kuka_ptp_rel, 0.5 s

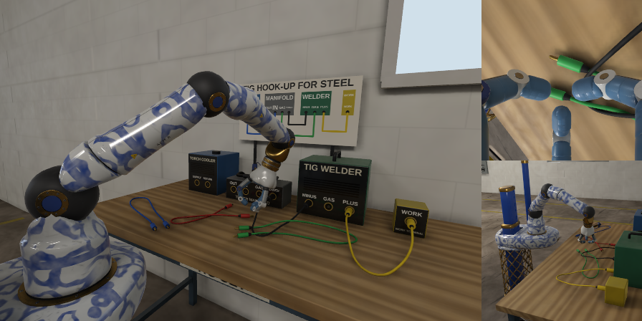R joints 51 48 32 73 -6 80 54, 504 -214 942, -12 38 -92, 20 -90 -39, 22, tips 0 -19 133, 16 9 132, -17 9 133. Torso joints 516. Base. Camera -220 -471 1216, 92 37 -15, 38 -93 2

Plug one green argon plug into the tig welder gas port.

PTP_REL {A1 -0.22, A2 10.15, A3 1.08, A4 -8.85, A5 -5.15, A6 13.17, A7 -20.66}
